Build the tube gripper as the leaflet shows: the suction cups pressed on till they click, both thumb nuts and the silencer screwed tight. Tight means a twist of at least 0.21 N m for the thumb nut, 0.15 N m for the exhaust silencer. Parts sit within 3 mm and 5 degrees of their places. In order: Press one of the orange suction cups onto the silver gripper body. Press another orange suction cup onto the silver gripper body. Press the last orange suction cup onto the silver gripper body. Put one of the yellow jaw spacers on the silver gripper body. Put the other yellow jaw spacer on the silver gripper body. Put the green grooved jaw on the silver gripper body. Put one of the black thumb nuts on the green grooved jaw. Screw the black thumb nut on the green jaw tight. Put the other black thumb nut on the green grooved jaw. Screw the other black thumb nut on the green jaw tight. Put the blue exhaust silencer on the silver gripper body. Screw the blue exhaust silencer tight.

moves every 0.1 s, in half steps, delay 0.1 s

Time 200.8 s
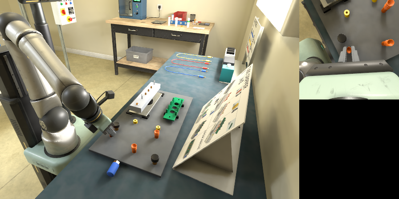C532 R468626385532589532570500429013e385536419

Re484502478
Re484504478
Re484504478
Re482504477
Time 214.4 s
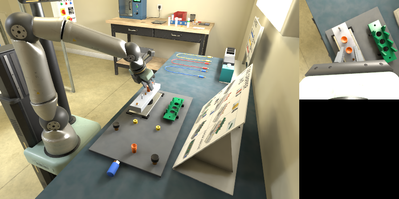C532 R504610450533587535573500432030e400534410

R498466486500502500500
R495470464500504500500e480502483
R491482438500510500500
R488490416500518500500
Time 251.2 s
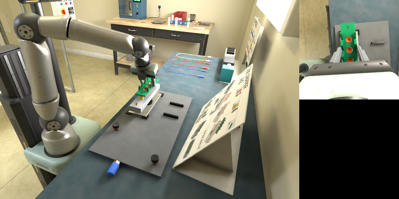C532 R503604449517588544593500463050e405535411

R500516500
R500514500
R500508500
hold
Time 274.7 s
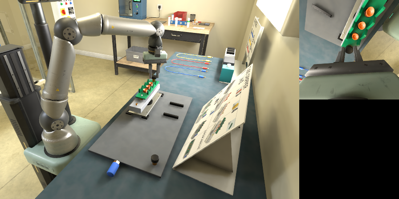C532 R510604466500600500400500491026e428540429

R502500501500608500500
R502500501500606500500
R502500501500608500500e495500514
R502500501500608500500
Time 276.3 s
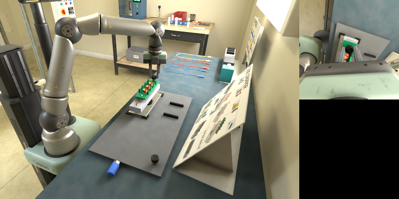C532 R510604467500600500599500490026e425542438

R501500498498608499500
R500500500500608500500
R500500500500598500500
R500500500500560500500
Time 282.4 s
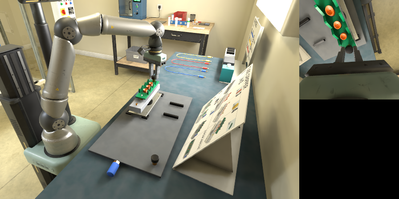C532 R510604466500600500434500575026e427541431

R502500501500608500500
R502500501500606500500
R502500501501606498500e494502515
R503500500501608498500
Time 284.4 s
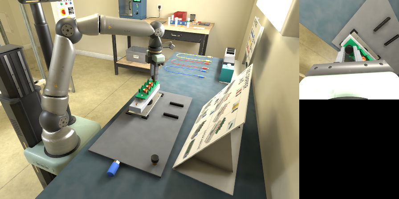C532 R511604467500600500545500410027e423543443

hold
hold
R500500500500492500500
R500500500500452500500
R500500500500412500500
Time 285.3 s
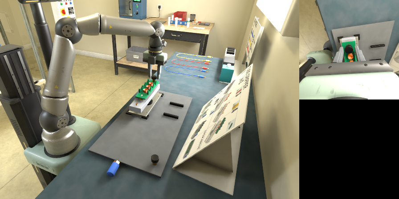C532 R511604466500600500594500467036e424542439

R500500500500394500500
R500500500500392500500
R500500500500392500500
R500500500500394500500
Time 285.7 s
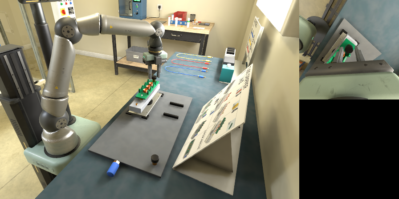C532 R510604466500600500588500548036e425541436

R500500500500394500500
R500500500500392500500
R500500500500392500500
R500500500500394500500e501498496
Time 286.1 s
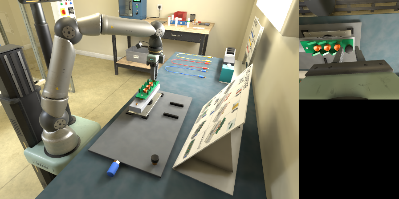C532 R511604466500600500524500597036e426541433

R500500500500392500500
R500500500500392500500
R501500498500392500500
R500500500500392500500
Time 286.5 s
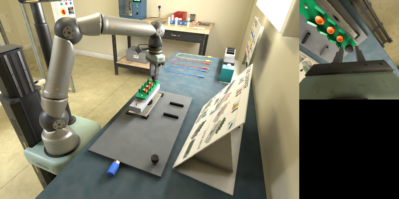C532 R511604466500600500444500583036e427541432

R500500500500394500500
R500500500500394500500
R500500500500392500500
R500500500500392500500e500500497
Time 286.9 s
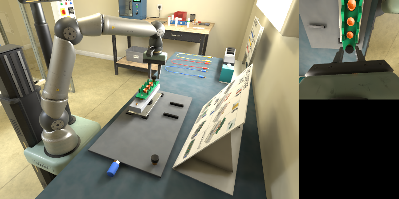C532 R511604466500600500401500515036e428540430

R500500500500394500500
R499500502500392500500
R500500500501392498500
R500500500501392498500
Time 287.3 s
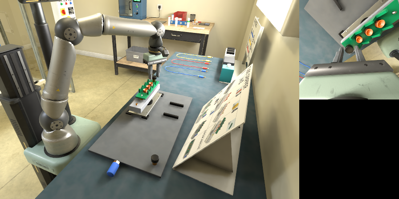C532 R511604466499600500423499437036e429540429

R500500500500392500500
R500500500500402500500
R500500500500440500500
R500500500500480500500
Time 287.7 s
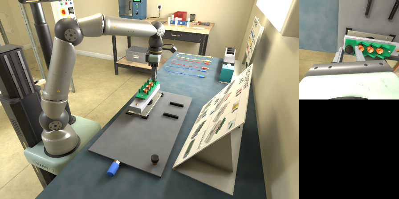C532 R511604466500600500484500401036e430540426

hold
R500500500500500500478
hold
hold
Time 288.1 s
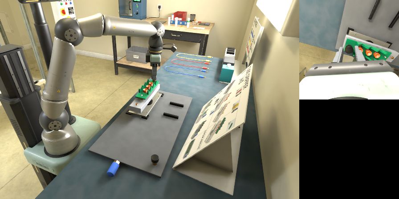C532 R511604466500600500502500400027e430540426

hold
R500500500500508500500
R500500500500544500500
R500500500500584500500e494500511
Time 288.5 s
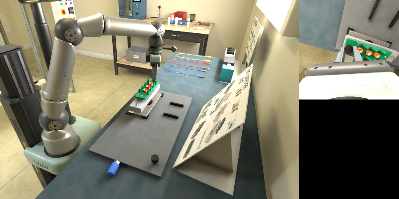C532 R511604466500600500499500400026e430540426

R500500500500600500500
R500500500500602500500
R500500500500602500500
R500500500500604500500
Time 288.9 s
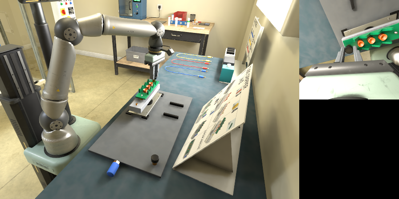C532 R511604466500600500434500425026e429540428

R502500501500604500500
R502500501500602500500
R502500501500602500500
R502500501500602500500e495502514
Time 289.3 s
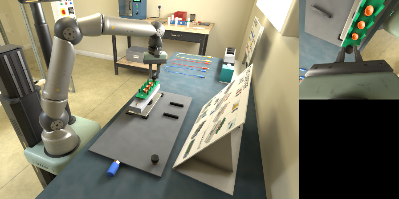C532 R510604466500600500400500495026e428540429

R502500501500604500500
R502500501500604500500
R502500501500602500500
R502500501500602500500
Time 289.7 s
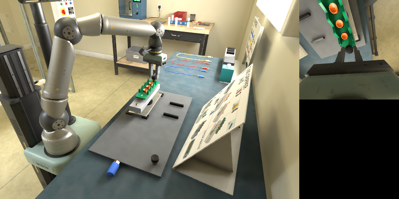C532 R510604466500600500427500568026e427541431

R502500501500604500500
R502500501500604500500
R502500501500602500500
R503500500500602500500e495502514
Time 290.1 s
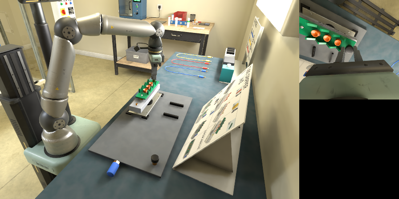C532 R510604466500600500497500600026e426541433

R503500500500602500500
R503500500500604500500
R503500500500604500500
R503500500498604499500
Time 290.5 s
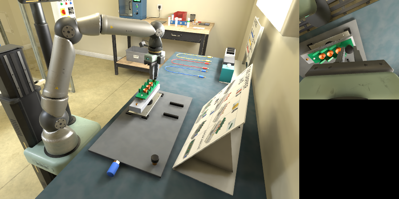C532 R510604467500600500569500572026e426541435

R503500500498602499500
R501500498500604500500e494504518
R501500498500606500500
R501500498500606500500
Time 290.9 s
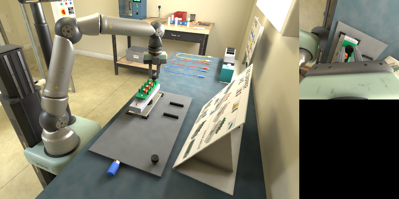C532 R510604467500600500600500501026e425542438

R500500500500604500500
R500500503500598500500
R500500500500562500500
R498502499500522500500
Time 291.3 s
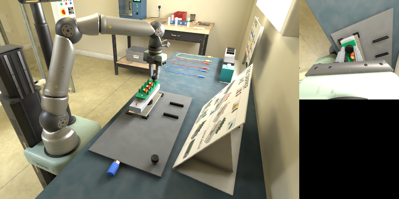C532 R511604467500600500573500431026e424542441

hold
R500502500
R500502500499502502510
hold
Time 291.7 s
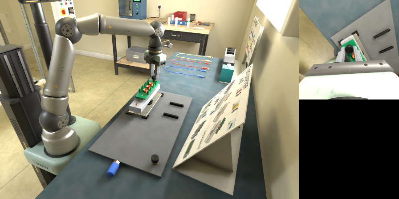C532 R511604466500600500566500425026e423542441

hold
hold
R500496500500500500506
R500482497
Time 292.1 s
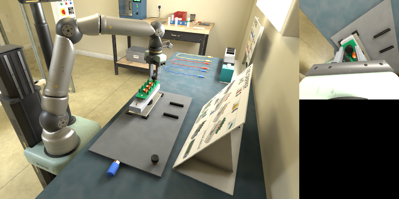C532 R511604466500600500565500424042e424543442

R500468487500496500500
R500468460501488498500
R499476434500478500500
R498484423500470500500
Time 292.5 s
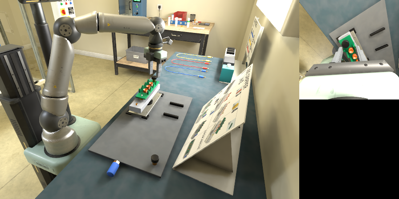C532 R511598460500600500570500429042e423541439

R500492424500466500500
R501496423500464500500
R501500423500462500500
R498500423500462500500
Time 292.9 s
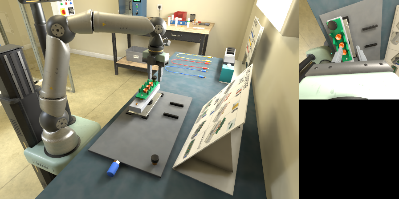C532 R511596443500600500587500450042e421539430

R498502423500464500500
R500504424497464500500
R499506422497462500500
R500506424500462500500
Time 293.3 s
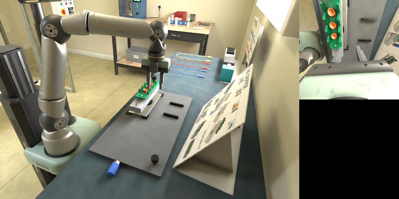C532 R510597426500600500597500477042e420537424

R500506424500464500500
R500508424500464500500
R499508422500462500500e506500495
R498510423500462500500
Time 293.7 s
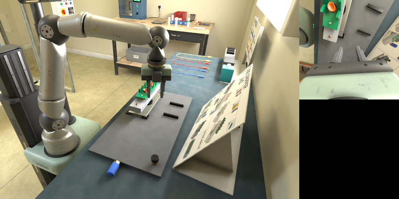C532 R510599408500600500600500506042e420537420

R500510427500462500500
R500512424498464499500
R500512424498464499500
R500514424500462500500
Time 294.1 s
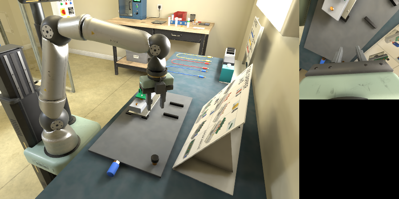C532 R510601392500600500594499534042e423537418

R500514424500462500500
R498516426500462500500
R500518424497462500500
R501520426497464500500
